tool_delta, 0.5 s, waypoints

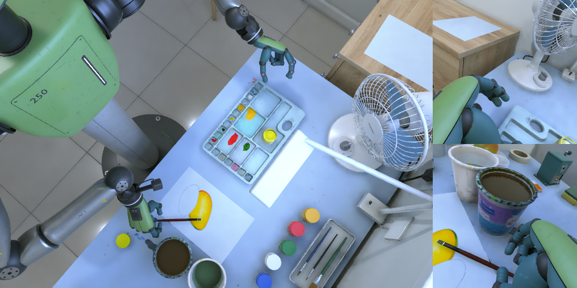R -184 1020 7, 34 94 1, 4 0 -100, 10, tips 18 29 106, 18 65 108, 6 44 75, -10 40 67, -21 39 60. L 186 934 452, 14 62 -77, -98 0 -18, 62, tips 15 -8 124, 23 -85 125, 6 -86 125, -10 -40 66, -21 -38 59. Camera 1066, -1 97 24, 100 1 0

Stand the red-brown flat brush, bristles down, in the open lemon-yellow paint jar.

R510496509499503502499t500500500i500500500m500500499r499500499l500500499 L500500500500500500501t500501500i500500500m500499500r500500500l500500500
